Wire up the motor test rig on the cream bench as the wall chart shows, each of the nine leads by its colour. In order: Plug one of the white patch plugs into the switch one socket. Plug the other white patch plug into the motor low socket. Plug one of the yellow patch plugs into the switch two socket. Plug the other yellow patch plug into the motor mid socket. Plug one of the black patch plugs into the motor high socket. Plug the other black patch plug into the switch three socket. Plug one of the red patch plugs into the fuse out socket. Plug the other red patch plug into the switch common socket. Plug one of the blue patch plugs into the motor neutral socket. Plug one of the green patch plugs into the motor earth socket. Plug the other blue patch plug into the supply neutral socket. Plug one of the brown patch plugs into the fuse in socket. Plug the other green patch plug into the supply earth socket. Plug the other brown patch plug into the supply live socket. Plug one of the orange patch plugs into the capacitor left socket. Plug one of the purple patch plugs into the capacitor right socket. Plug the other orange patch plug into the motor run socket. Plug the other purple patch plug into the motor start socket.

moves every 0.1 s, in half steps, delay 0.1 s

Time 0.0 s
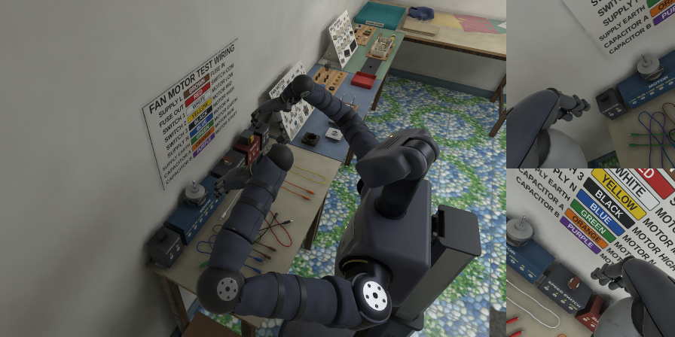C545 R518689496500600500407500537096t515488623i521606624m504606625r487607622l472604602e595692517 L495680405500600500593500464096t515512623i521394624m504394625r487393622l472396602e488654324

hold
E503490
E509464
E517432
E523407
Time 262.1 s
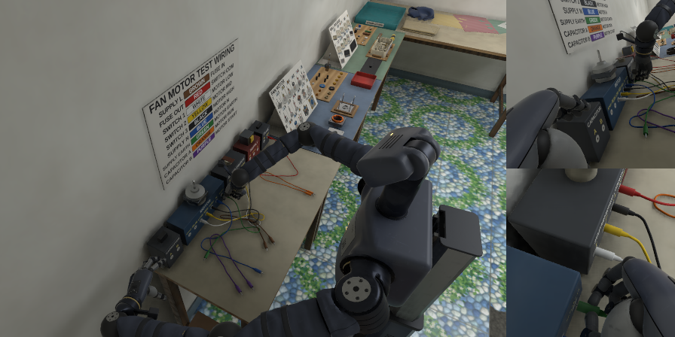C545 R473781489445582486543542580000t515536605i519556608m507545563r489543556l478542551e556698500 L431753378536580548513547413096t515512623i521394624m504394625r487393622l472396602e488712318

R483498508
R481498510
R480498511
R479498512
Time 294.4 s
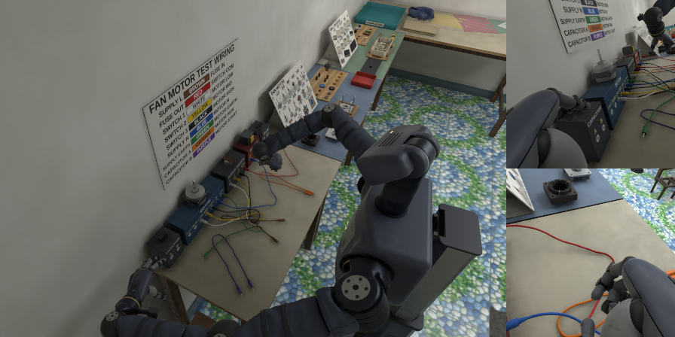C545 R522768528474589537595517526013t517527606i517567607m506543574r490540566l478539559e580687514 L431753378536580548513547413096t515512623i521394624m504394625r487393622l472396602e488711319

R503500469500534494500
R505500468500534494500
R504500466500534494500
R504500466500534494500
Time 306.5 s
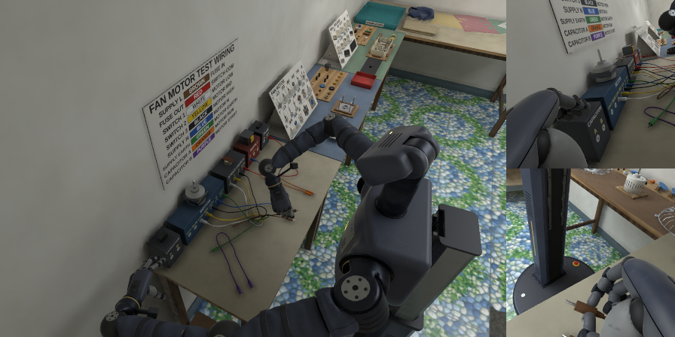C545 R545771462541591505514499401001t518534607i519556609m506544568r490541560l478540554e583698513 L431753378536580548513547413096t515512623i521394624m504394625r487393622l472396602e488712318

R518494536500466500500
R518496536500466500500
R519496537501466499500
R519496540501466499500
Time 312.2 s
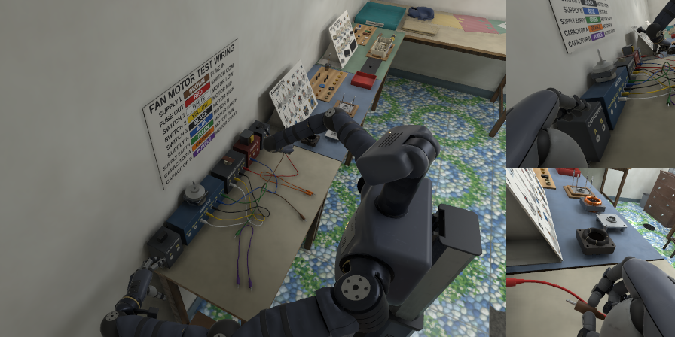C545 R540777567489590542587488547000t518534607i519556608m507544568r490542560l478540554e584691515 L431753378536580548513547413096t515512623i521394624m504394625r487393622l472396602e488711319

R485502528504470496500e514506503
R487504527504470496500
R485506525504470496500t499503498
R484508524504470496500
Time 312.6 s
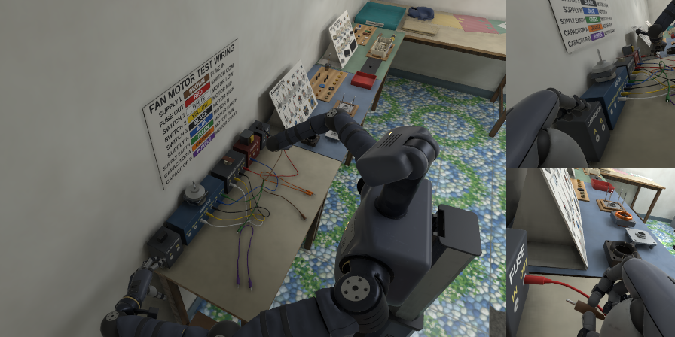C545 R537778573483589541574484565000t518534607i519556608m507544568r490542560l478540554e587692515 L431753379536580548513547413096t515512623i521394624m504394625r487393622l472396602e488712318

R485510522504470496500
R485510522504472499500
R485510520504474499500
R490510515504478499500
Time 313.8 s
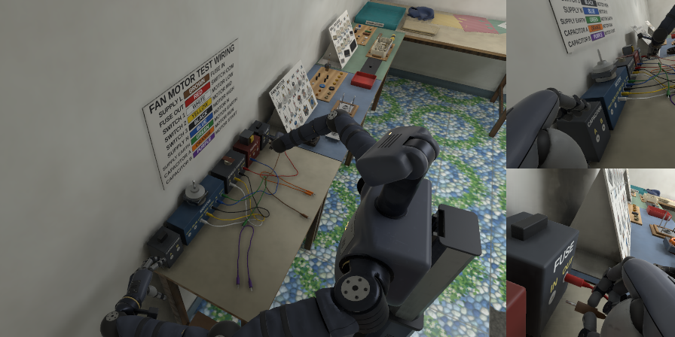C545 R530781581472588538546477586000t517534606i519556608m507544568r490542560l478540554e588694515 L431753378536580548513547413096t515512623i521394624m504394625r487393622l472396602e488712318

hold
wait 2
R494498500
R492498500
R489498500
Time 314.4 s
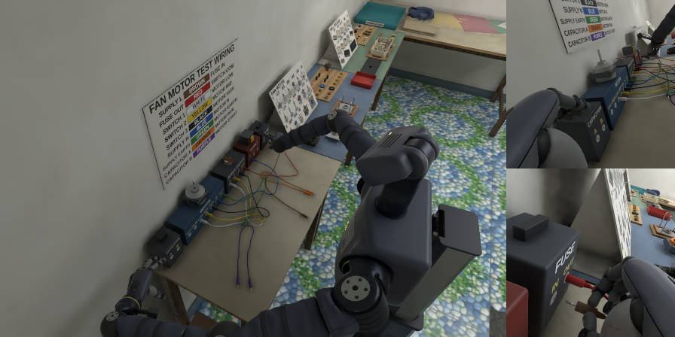C545 R530781581472588538546477586000t517534606i519556608m507544568r490542560l478540554e588694515 L431753379536580548513547413096t515512623i521394624m504394625r487393622l472396602e488712318

R489498500
hold
hold
hold
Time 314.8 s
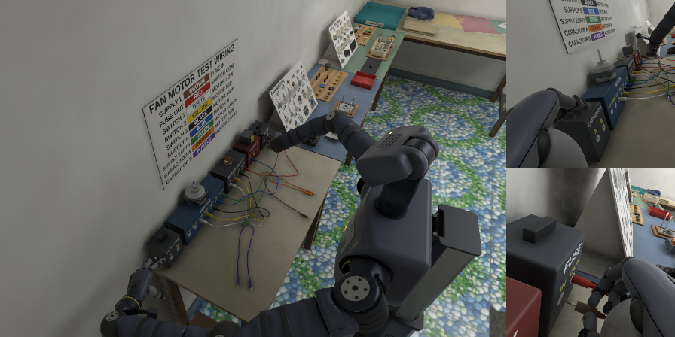C545 R528781581472588538546477586000t517534606i519556608m507544568r490542560l478540554e586694515 L431753379536580548513547413096t515512623i521394624m504394625r487393622l472396602e488712318

R500498500
R497498503
hold
R496500501
R496500501
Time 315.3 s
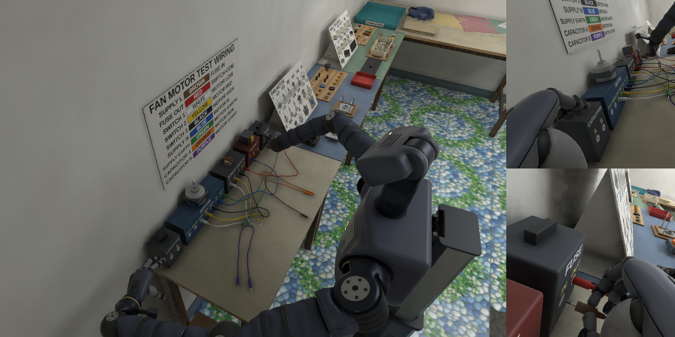C545 R527781581472588538546477586000t517534606i519556608m507544568r490542560l478540554e586695515 L431753378536580548513547413096t515512623i521394624m504394625r487393622l472396602e488712318

R497500503
R497500503
R496498501
R496498501
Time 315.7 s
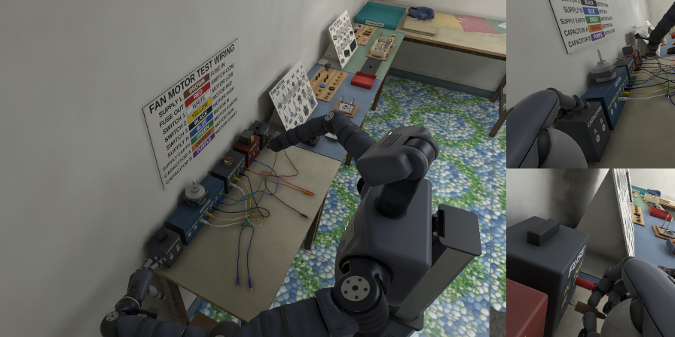C545 R527781582472588538546477586000t517534606i519556608m507544568r490542560l478540554e585695514 L431753379536580548513547413096t515512623i521394624m504394625r487393622l472396602e488712318

R496500501
hold
R497500500
R497498503
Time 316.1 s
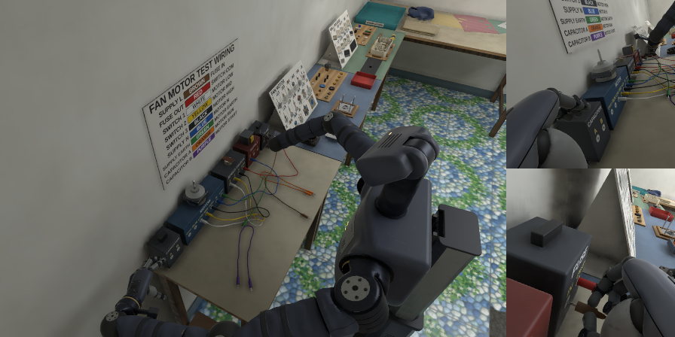C545 R526781582472588538546477586000t517534606i519556608m507544568r490542560l478540554e584695514 L431753378536580548513547413096t515512623i521394624m504394625r487393622l472396602e488712318

R497500503
R496500501
R496500501
R496498504t501503499
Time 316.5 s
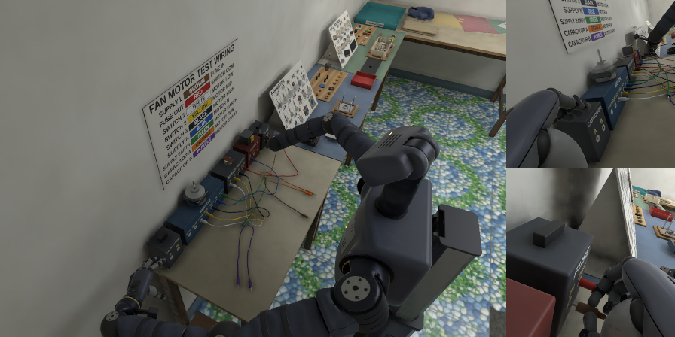C545 R525781582472588538546477586000t516534606i519556608m507544568r490542560l478540554e584696514 L431753378536580548513547413096t515512623i521394624m504394625r487393622l472396602e488712318

Rt502504498m500500499
R500500500i501496498r500500499l500501499
Rt502505498i501495498m500501498r500500498
Rm500501498r500501498l500501498
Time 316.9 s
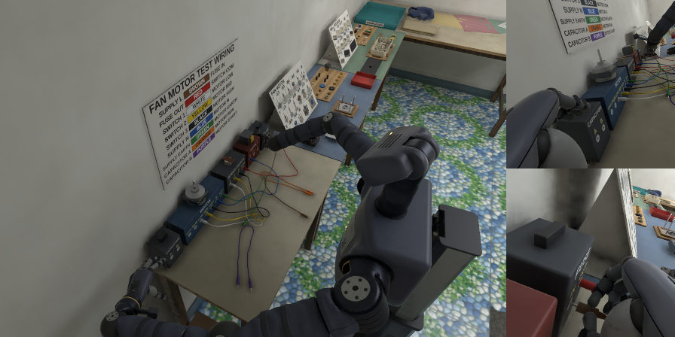C545 R525781582472588538546477586000t517534606i519556608m507544567r490542559l478541554e583696514 L431753378536580548513547413096t515512623i521394624m504394625r487393622l472396602e488712318

Rm500501498r500501498
Rm500500498
hold
Rm500500499r500500499
Rt502511494i502490494m500500501r499500500
R497500500t503518489i504484489r500500501
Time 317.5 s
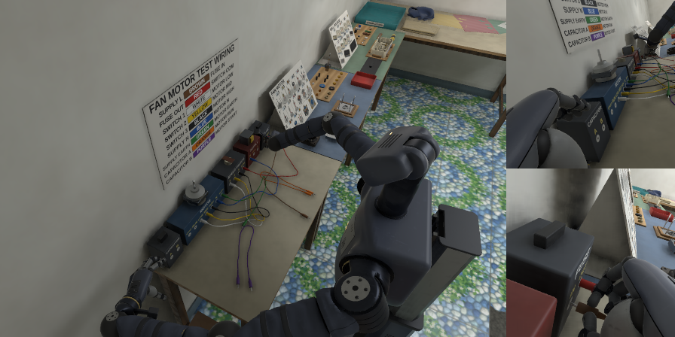C545 R525781582472588538546477586001t517534606i519556608m507545564r490543557l478541552e583696514 L431753378536580548513547413096t515512623i521394624m504394625r487393622l472396602e488712318

Rt503522486i504481486m500500501r499500500
R496500501m500500499r500500499
Ri505480486l500500499
R496500501t504522486i505480485m500501498r500501499
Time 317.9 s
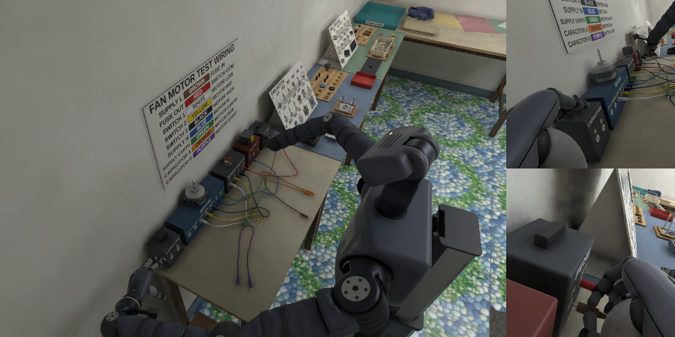C545 R525780583472588538546477586000t517535606i519556609m507544564r490542557l478541552e583696514 L431753378536580548513547413096t515512623i521394624m504394625r487393622l472396602e488712318

R494500503
R493500504
R493500504
R490500504
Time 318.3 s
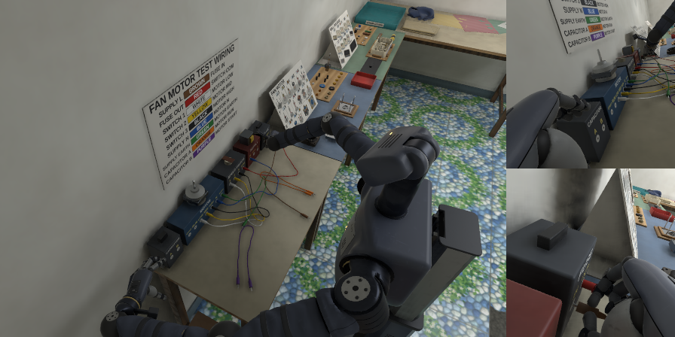C545 R524780583472588538546477586001t517535606i518556609m507545563r490543556l478541551e583696514 L431753378536580548513547413096t515512623i521394624m504394625r487393622l472396602e488712318

R487500507
R486500505
R486500505
R484500507
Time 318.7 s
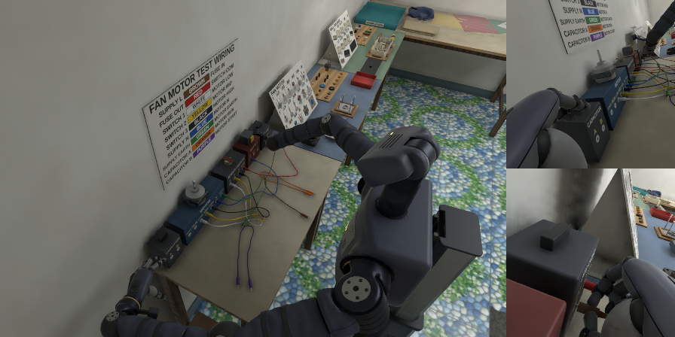C545 R524781583472588538546477586000t516535606i519556609m507545563r490543556l478541551e581697513 L431753378536580548513547413096t515512623i521394624m504394625r487393622l472396602e488712318

R486500508
R487500507
R483500508
R481500510
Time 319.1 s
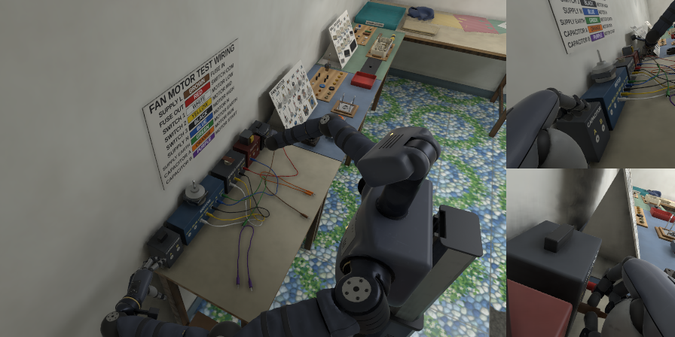C545 R523781584473588538546477586000t516536606i518556609m507545563r490543556l478541551e580697513 L431753378536580548513547413096t515512623i521394624m504394625r487393622l472396602e488712318

R480500511
R479500512
hold
R481498510
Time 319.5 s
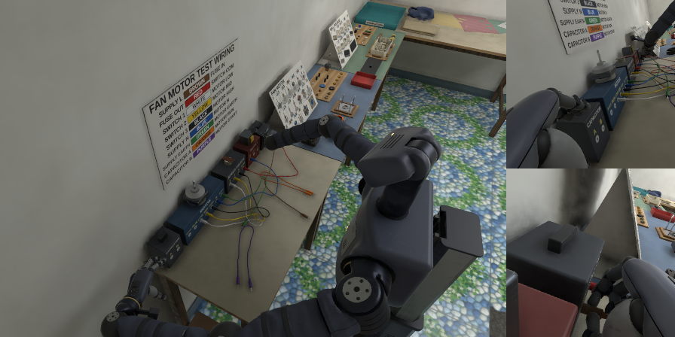C545 R522781584473588538546477586000t513536605i518556609m507545563r490543556l478541551e579698512 L431753378536580548513547413096t515512623i521394624m504394625r487393622l472396602e488712318

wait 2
R486498508
R489498505
R491498503
R496498501
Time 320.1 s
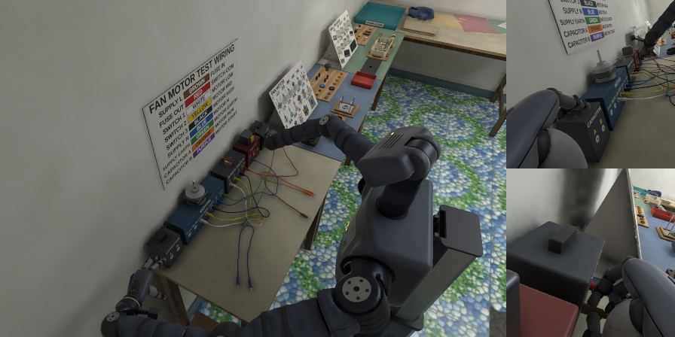C545 R522781584472588538546477586000t513536605i518556609m507545563r490543556l478541551e579698512 L431753378536580548513547413096t515512623i521394624m504394625r487393622l472396602e488712318

R499498499
R500498497
R502498496
R507498496 L500500500
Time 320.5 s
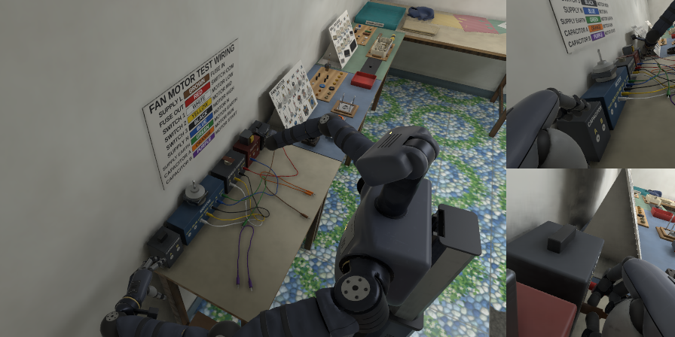C545 R522781584472588538546477586000t514536606i518556609m507545563r490543556l478541551e580697513 L431753378536580548514547413096t515512623i521394624m504394625r487393622l472396602e488712318

R507498496
Rt504521487i505479484
L501498499
hold
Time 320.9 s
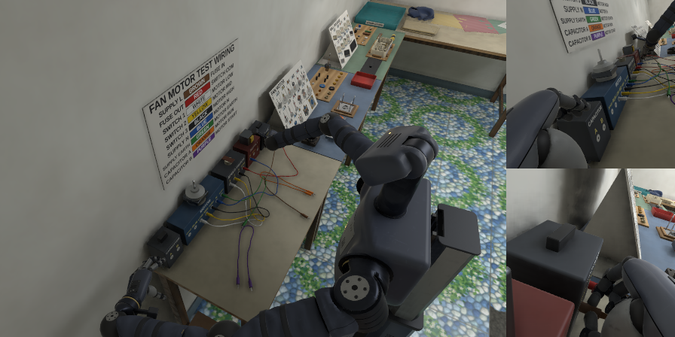C545 R522781584472588538546477586000t516536606i518556609m507545563r490543556l478541551e581697513 L431753379536580548514547413096t515512623i521394624m504394625r487393622l472396602e488712318

hold
hold
R501498499
hold
hold
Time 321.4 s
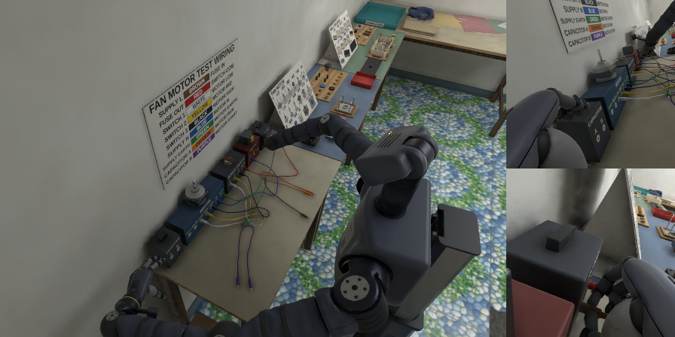C545 R522781584472588538546477586000t516536606i518556609m507545563r490543556l478541551e581697513 L431753379536580548513547413096t515512623i521394624m504394625r487393622l472396602e488712318

hold
R501498499
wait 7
Rt502517489i504482487
Rt501507497i502493496
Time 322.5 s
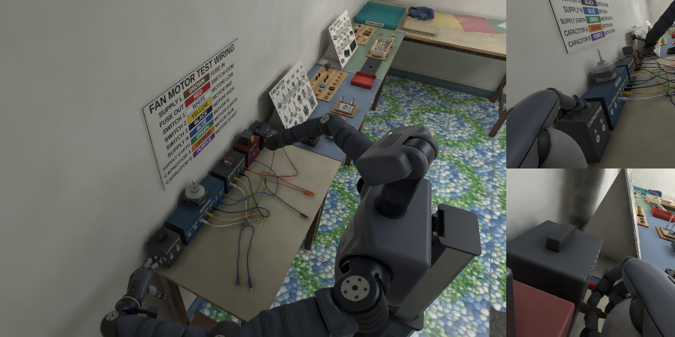C545 R522781584472588538546477586000t516536606i518556609m507545563r490543556l478541551e581697513 L431753379536580548513547413096t515512623i521394624m504394625r487393622l472396602e488712318

Rt500499500i500501500
Rt500498500i499502500
R500500500t500496501i499503500
Rt500496500i499504500
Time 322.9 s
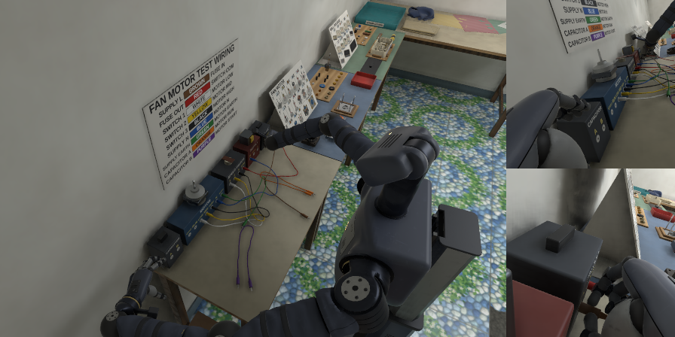C545 R522780584472588538546477586002t515534606i518558610m507545563r490543556l478541551e581697513 L431753379536580548513547413096t515512623i521394624m504394625r487393622l472396602e488712318

Rt501493501i499508499m500499505r500500503l501498502
Rt501496500i499506499m500499506r500498506l501498505
Rt502500500i500503499m500500506r500499503l500500504 L500500500
Ri500500499m500500506r500498505l500500503
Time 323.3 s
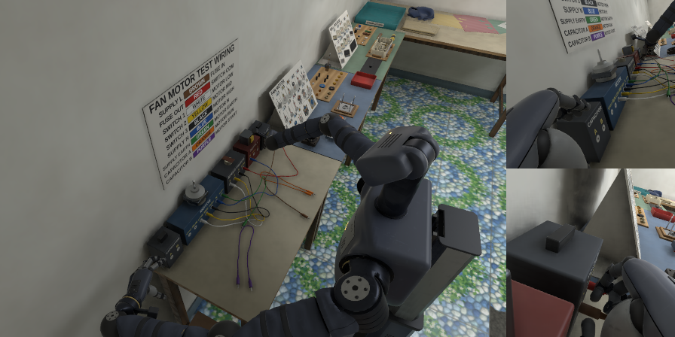C545 R522780584472588538546477586012t516528607i517565609m507544568r490542560l478539554e581697513 L431753379536580548513547413096t515512623i521394624m504394625r487393622l472396602e488712318

Rm500499505l500500502
Rm500499504r500498503
Rr500500502l500500502
Rr500500502
Rl501500502
hold
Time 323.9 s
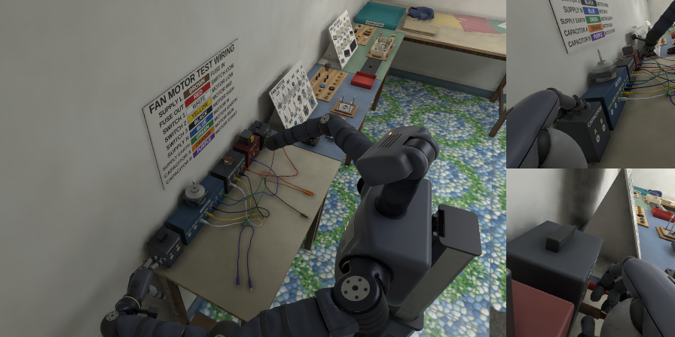C545 R522780584472588538546477586009t517530607i518565608m507544574r490540565l478540558e581697513 L431753379536580548513547413096t515512623i521394624m504394625r487393622l472396602e488712318

hold
R510484493t500498500i500501500
R520466483
R526452467497500500500
R526450450496498501500
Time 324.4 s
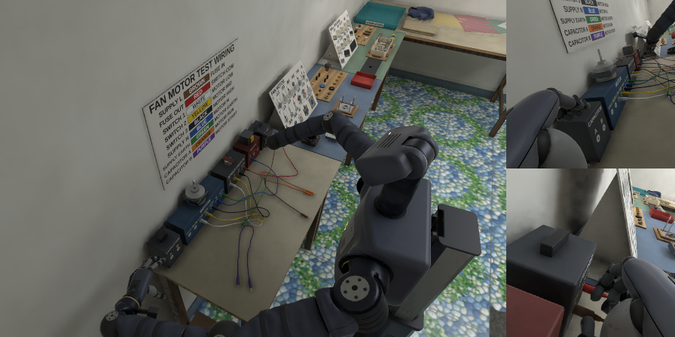C545 R524777582472588538546477586010t517529607i518565608m507544574r490540566l479540559e585694515 L431753379536580548514547413096t515512623i521394624m504394625r487393622l472396602e488712318

R521458435493492504500
R514470425487488507500
R506478419483484508500
R500484417481480507500
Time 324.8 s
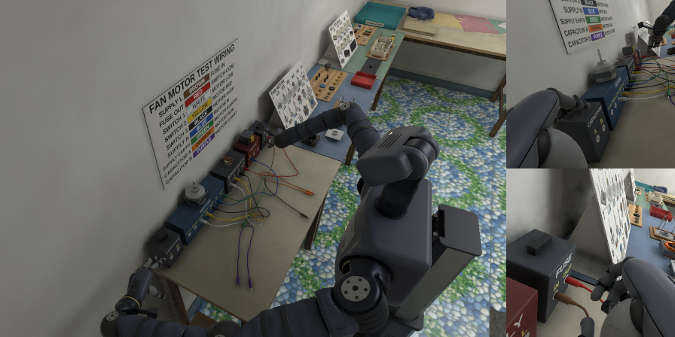C545 R529768568468589532542483589011t517528607i518566608m507544574r490540566l479540559e600686518 L431753379536580548513547413096t515512623i521394624m504394625r487393622l472396602e488712318

R496486415483480505500
R493490415486478505500
R488494418487476504500
R482496418491474503500
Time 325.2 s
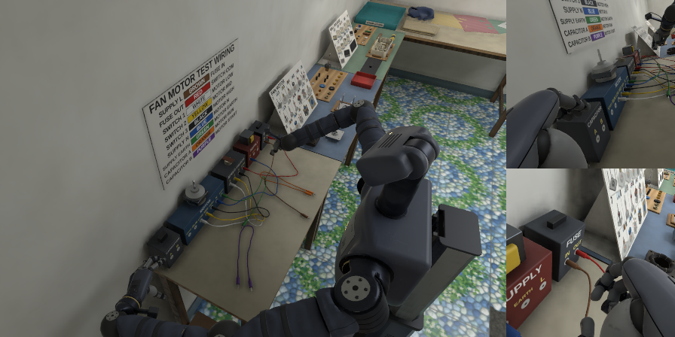C545 R528765549460591515528496596011t517528607i518566608m507544574r490540566l479540559e611685518 L431753379536580548513547413096t515512623i521394624m504394625r487393622l472396602e488712318

R478498419496472501500e501494501
R478502422499470499500
R477500425499468499500
R480502430499466499500
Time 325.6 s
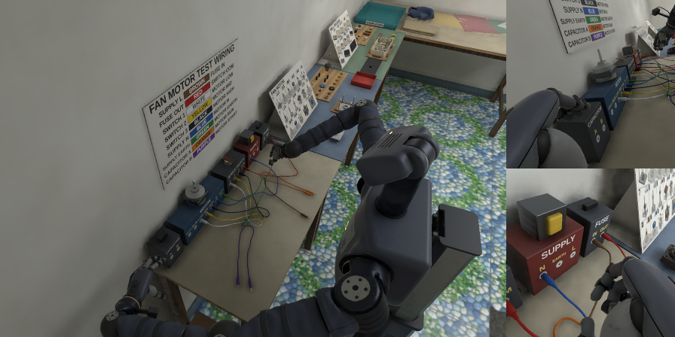C545 R524764531458591503508500600011t517528607i518566608m507544574r490540566l479540559e612684518 L431753379536580548513547413096t515512623i521394624m504394625r487393622l472396602e488712318

R480504436499466499500
R479504440500468497500
R479504440500468497500
R477506442500468497500
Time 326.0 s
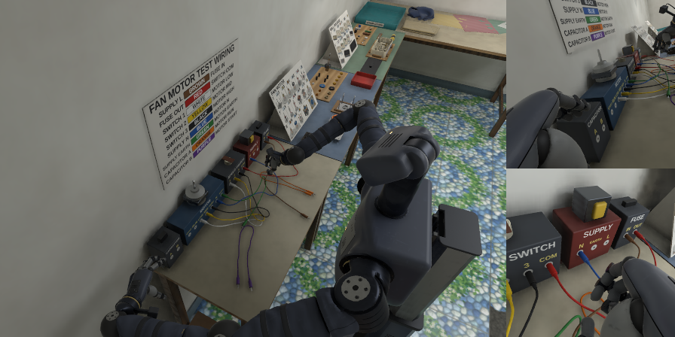C545 R519765516460591493483500599011t517528607i518566608m507544574r490540566l479540559e610685518 L431753379536580548513547413096t515512623i521394624m504394625r487393622l472396602e488712318

R479506440500468500500
R477504439500468500500
R477502436500468497500
R474504436502466496500
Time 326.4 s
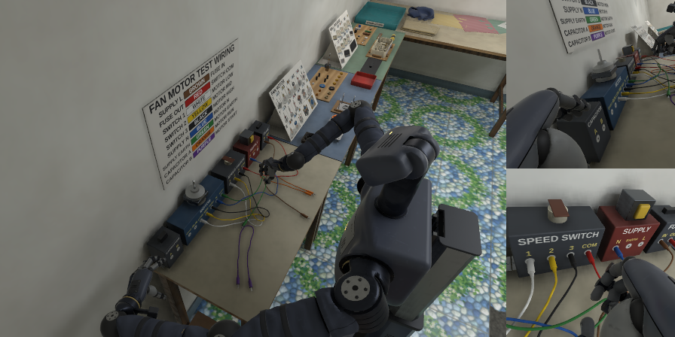C545 R515766502464592484459500591011t517528607i518566608m507544574r490540566l479540559e607685518 L431753379536580548513547413096t515512623i521394624m504394625r487393622l472396602e488712318

R472512433503466497500
R469518430501468499500e458520496
R469526430500470497500e453524495
R469532430502470496500
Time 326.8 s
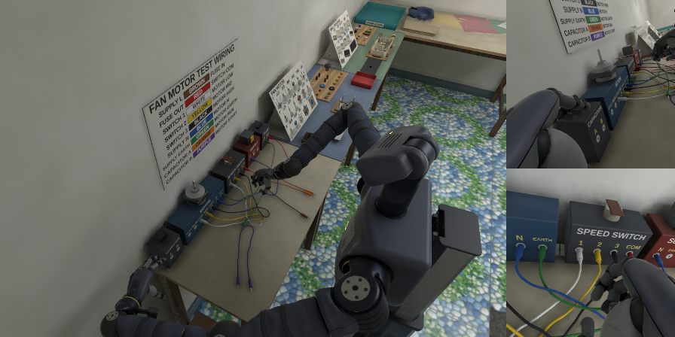C545 R509769487471593477438500578011t517528607i518566608m507544574r490540566l479540559e598687518 L431753379536580548513547413096t515512623i521394624m504394625r487393622l472396602e488712318

R467538431503470497500
R469542433504472499500
R474538441504476499500
R478532451503480497500
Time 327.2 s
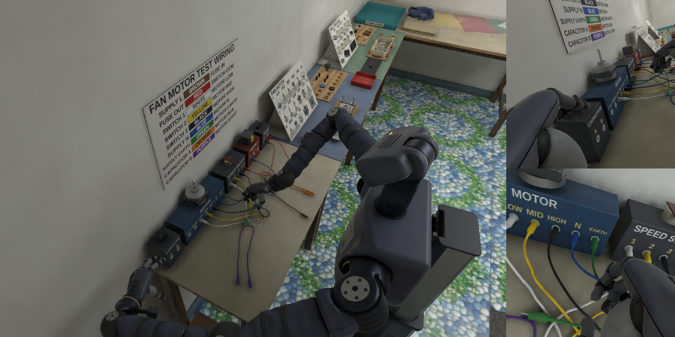C545 R502777472479594474422500563011t517528607i518566608m507544574r490540566l479540559e585692515 L431753379536580548513547413096t515512623i521394624m504394625r487393622l472396602e488712318

R487524466501486499500
R493518476501490499500
R496508487
hold
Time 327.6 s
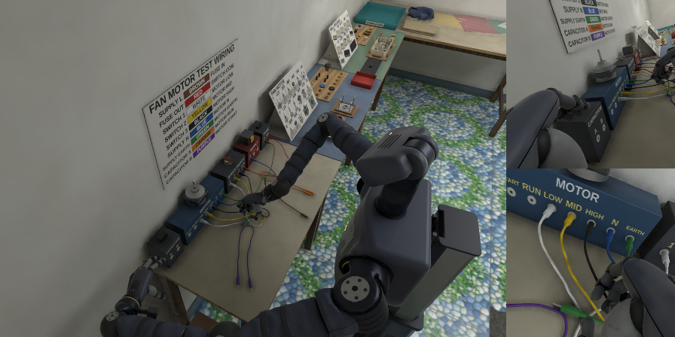C545 R499783463484595473415501553011t517528607i518566608m507544574r490540566l479540559e577696512 L431753379536580548513547413096t515512623i521394624m504394625r487393622l472396602e488712318

hold
hold
R497508497
R493514496e504524496
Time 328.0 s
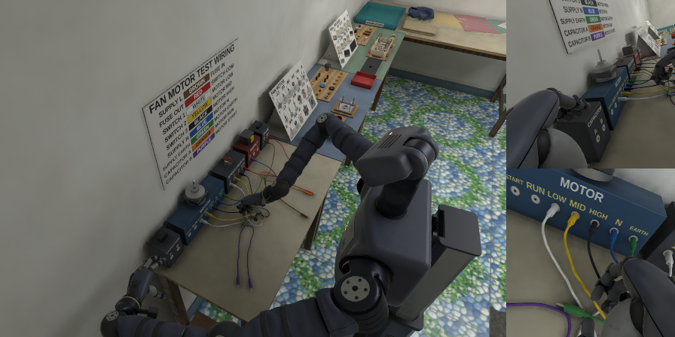C545 R499783463484595473415500553011t517528607i518566608m507544574r490540566l479540559e577696512 L431753379536580548513547413096t515512623i521394624m504394625r487393622l472396602e488712318

R492518494e513542496
R493518496500500503500e520550495
R494518494e524554493
R494514497e526552492
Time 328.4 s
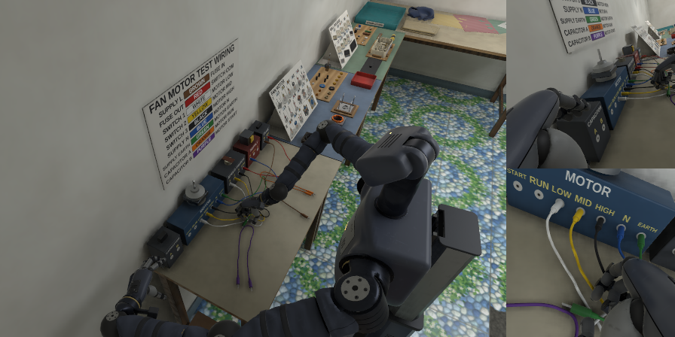C545 R497787462483595473415500552011t517528607i518566608m507544574r490540566l479540559e578704511 L431753379536580548514547413096t515512623i521394624m504394625r487393622l472396602e488712318

R499510499e517534495
Re506512497
hold
hold
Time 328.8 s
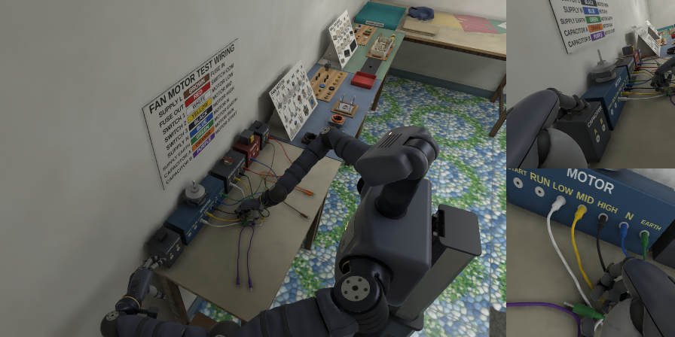C545 R497789461483595473415500552011t517528607i518566608m507544574r490540566l479540559e582711510 L431753379536580548513547413096t515512623i521394624m504394625r487393622l472396602e488712318

hold
R500502500e504510499
R500506500e510518496
R501506499e513522493
R501504499e513524493
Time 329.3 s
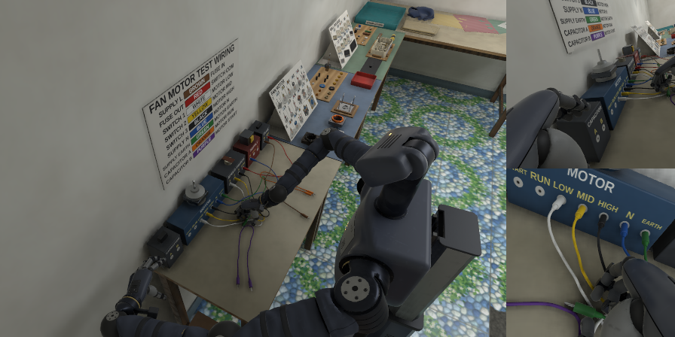C545 R497790461483595473415500552011t517528607i518566608m507544574r490540566l479540559e583713509 L431753379536580548513547413096t515512623i521394624m504394625r487393622l472396602e488712318

R500506500e514526492
R500506500e514526492
R500506500e514526492
R501506501e514524492
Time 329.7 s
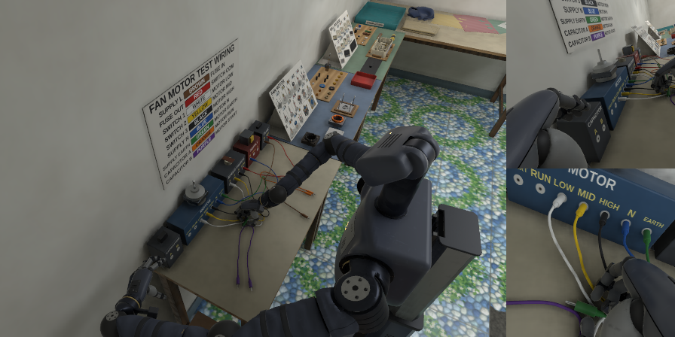C545 R497791461483595473415500552011t517528607i518566608m507544574r490540566l479540559e586718508 L431753379536580548513547413096t515512623i521394624m504394625r487393622l472396602e488712318

Re510514493
R501502499
hold
hold
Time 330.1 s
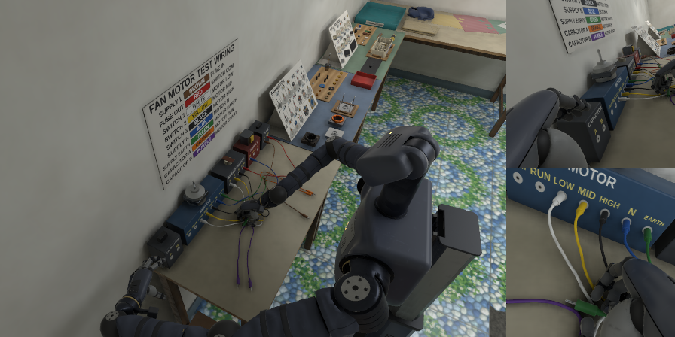C545 R497791461483595473415500552011t517528607i518566608m507544574r490540566l479540559e589721506 L431753379536580548513547413096t515512623i521394624m504394625r487393622l472396602e488712318

hold
hold
hold
Rt500505500i500495500
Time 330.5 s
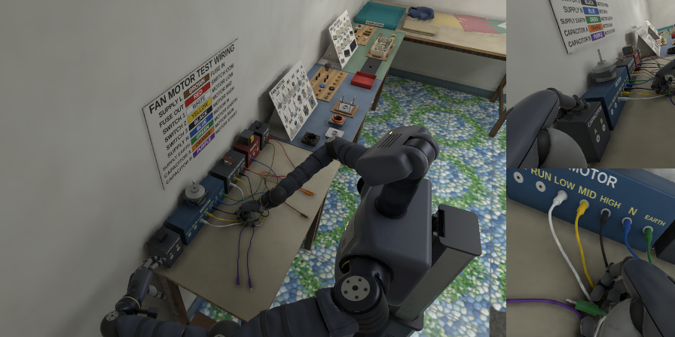C545 R497791461483595473415500552011t517528607i518566608m507544574r490540566l479540559e589721506 L431753379536580548513547413096t515512623i521394624m504394625r487393622l472396602e488712318

hold
Ri501495500
Ri501495500
Rt500501500i501495500
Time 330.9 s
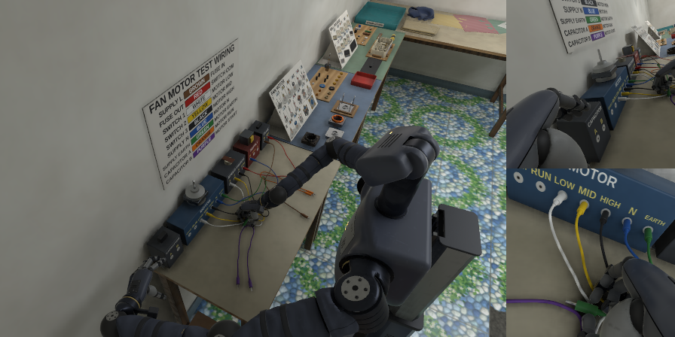C545 R497791461483595473415500552005t517533607i518562608m507544574r490540566l479540559e588721506 L431753379536580548513547413096t515512623i521394624m504394625r487393622l472396602e488712318

Rt500502500i500494500
Rt500503499i500494499
Rt500499500i500498499
Rt500502498i501496497r500500499
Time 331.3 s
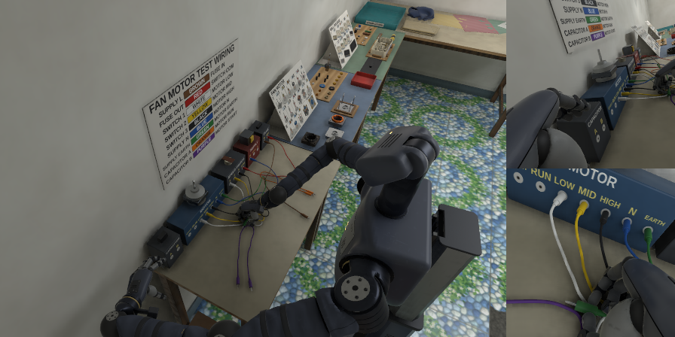C545 R497791461483595473415500552001t517534607i518558609m507544574r490540566l479540559e588721506 L431753379536580548513547413096t515512623i521394624m504394625r487393622l472396602e488712318

Rt501505497i502494496m500500497r500500497l500500498
Ri502493496
R501496501m500500497r500500497l501500497
R501488501i500494497m500500497r500500497
